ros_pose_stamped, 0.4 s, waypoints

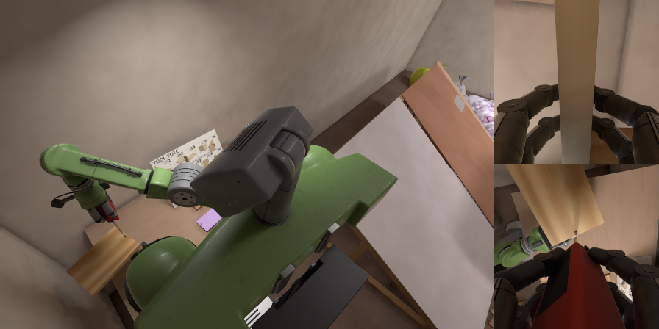R 482 273 477, 0 -2 -100, 100 -6 0, 21, tips 19 -18 145, 18 19 145, -18 16 145, -18 -16 145. L 465 267 185, 94 34 1, -34 94 1, 11, tips 18 13 145, 18 -13 146, -18 -13 146, -18 14 146. Base. Camera -104 188 1158, 51 -45 -74, -63 -77 3
right_pose: {position: {x: 0.4815, y: 0.2728, z: 0.4766}, orientation: {x: 0.728, y: 0.685, z: -0.007, w: 0.009}}
right_gripper: {position: 0.0208}
right_thumb: {thumb_x: 0.0191, thumb_y: -0.0179, thumb_z: 0.1454}
right_index: {index_x: 0.0184, index_y: 0.0189, index_z: 0.1452}
right_middle: {middle_x: -0.0184, middle_y: 0.0159, middle_z: 0.1453}
right_ring: {ring_x: -0.0184, ring_y: -0.0162, ring_z: 0.1453}
left_pose: {position: {x: 0.4654, y: 0.2667, z: 0.1847}, orientation: {x: -0.119, y: 0.694, z: 0.124, w: 0.699}}
left_gripper: {position: 0.0106}
left_thumb: {thumb_x: 0.0184, thumb_y: 0.0131, thumb_z: 0.1451}
left_index: {index_x: 0.0184, index_y: -0.0135, index_z: 0.1459}
left_middle: {middle_x: -0.0184, middle_y: -0.0129, middle_z: 0.1458}
left_ring: {ring_x: -0.0184, ring_y: 0.0138, ring_z: 0.1457}
base: {forward: 0.0000, left: 0.0000, turn_left: 0.000}

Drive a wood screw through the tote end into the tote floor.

right_pose: {position: {x: 0.4807, y: 0.2720, z: 0.4692}, orientation: {x: 0.728, y: 0.685, z: -0.004, w: 0.008}}
right_gripper: {position: 0.0058}
right_thumb: {thumb_x: 0.0162, thumb_y: 0.0155, thumb_z: 0.1266}
right_index: {index_x: 0.0244, index_y: -0.0311, index_z: 0.1033}
right_middle: {middle_x: -0.0114, middle_y: -0.0290, middle_z: 0.1133}
right_ring: {ring_x: -0.0114, ring_y: 0.0308, ring_z: 0.1093}
left_pose: {position: {x: 0.4654, y: 0.2668, z: 0.1858}, orientation: {x: -0.117, y: 0.693, z: 0.126, w: 0.700}}
left_gripper: {position: 0.0000}
left_thumb: {thumb_x: 0.0182, thumb_y: -0.0217, thumb_z: 0.1219}
left_index: {index_x: 0.0184, index_y: 0.0341, index_z: 0.1071}
left_middle: {middle_x: -0.0184, middle_y: 0.0340, middle_z: 0.1076}
left_ring: {ring_x: -0.0184, ring_y: -0.0333, ring_z: 0.1100}
base: {forward: 0.0000, left: -0.0001, turn_left: 0.000}
